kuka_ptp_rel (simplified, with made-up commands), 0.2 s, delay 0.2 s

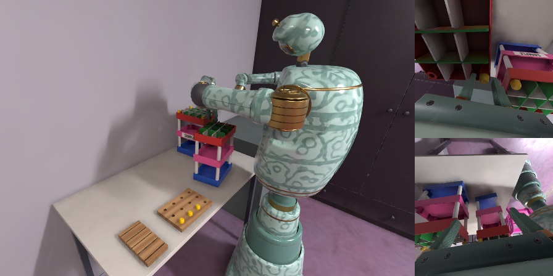R joints 86 82 -88 102 -90 90 -103, 398 -371 303, -1 50 -87, -100 -2 0, 110. L joints 92 -9 -92 63 -108 87 121, 451 -161 297, -7 -28 -96, 97 -24 0, 35. Torso joints 401. Base. Camera 4 827 679, 39 -82 -42, -89 -45 4

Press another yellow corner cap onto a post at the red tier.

R: PTP_REL {A1 0.01, A2 0.00, A3 0.01, A4 0.04, A5 -0.01, A6 -0.01, A7 0.05}
L: PTP_REL {A1 1.65, A2 0.87, A3 0.65, A4 1.26, A5 0.61, A6 1.29, A7 0.03}
